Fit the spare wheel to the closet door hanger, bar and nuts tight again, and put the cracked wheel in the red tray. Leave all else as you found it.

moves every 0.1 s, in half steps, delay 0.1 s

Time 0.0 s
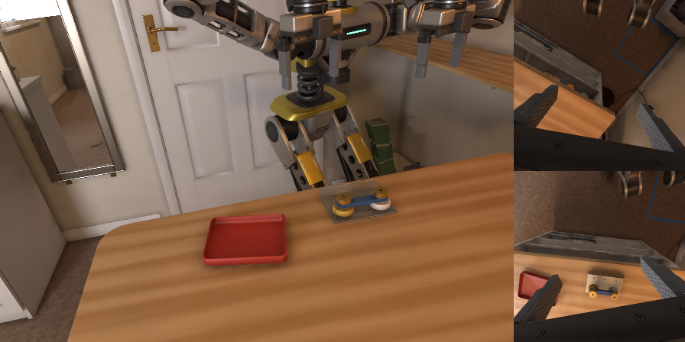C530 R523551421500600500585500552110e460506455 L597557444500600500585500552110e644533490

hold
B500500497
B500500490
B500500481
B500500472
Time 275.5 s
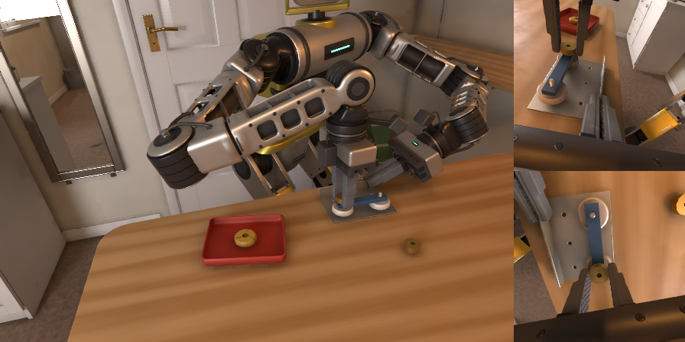C530 R532594378499600499522500402025e464561370 L548598396412545485483500599002e628575469

R500500500500578500500
R500500500500578500500
R500500500500578500500
R500500500500578500500
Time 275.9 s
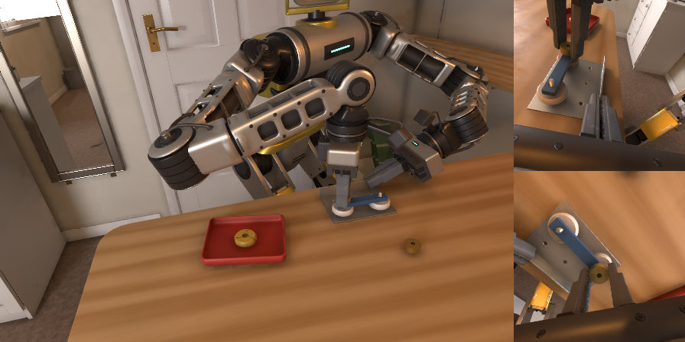C530 R532594378499600500462500407025e464562370 L548598396412545485483500599002e628575469

R500500500500578500500
R500500500500578500500
R500500500500576500500
R500500500500576500500
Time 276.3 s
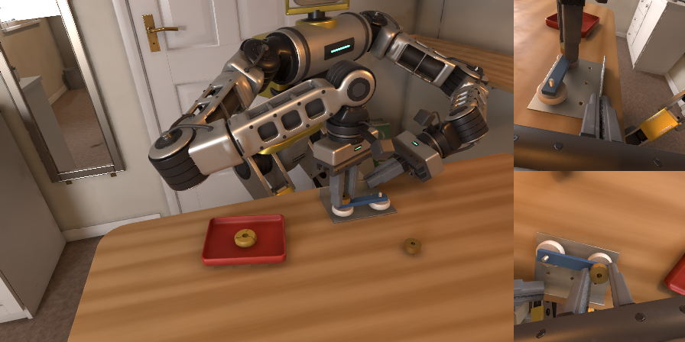C530 R532594378499600500417500445025e464562370 L548598396412545485483500599002e628575469

R500500500500578500500
R500500500500578500500
R500500500500578500500
R500500500500578500500
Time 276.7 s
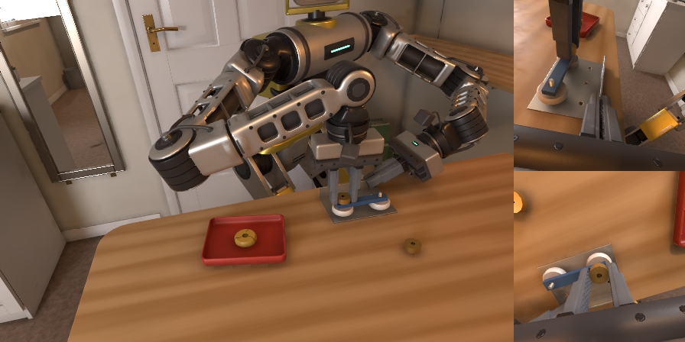C530 R532594378500600501400500501025e464563370 L548598396412545485483500599002e628575469

R500500500500578500500
R500500500500578500500
R500500500500578500500
R500500500500560500500
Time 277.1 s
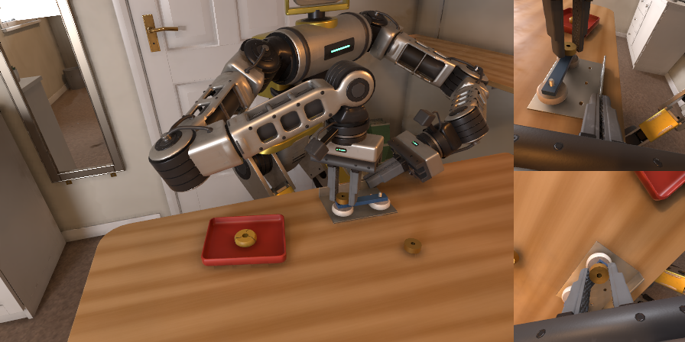C530 R532594378500600501423500563025e464563370 L548598396412545485483500599002e628575469

R500500500500528500500
hold
hold
R500500500500500500515
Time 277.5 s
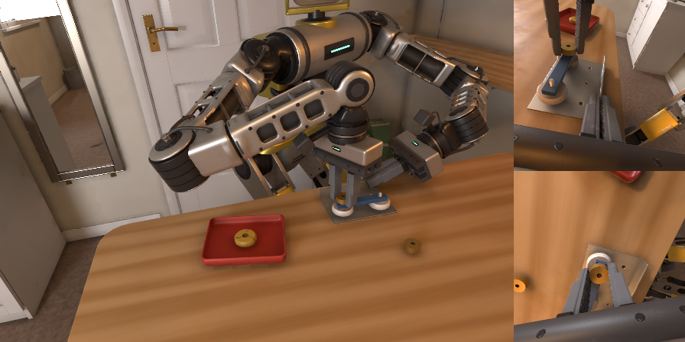C530 R532594378500600501437500577025e464563370 L548598396412545485483500599002e628575469

R500500500500500500514
hold
hold
hold
R500500500500474500500
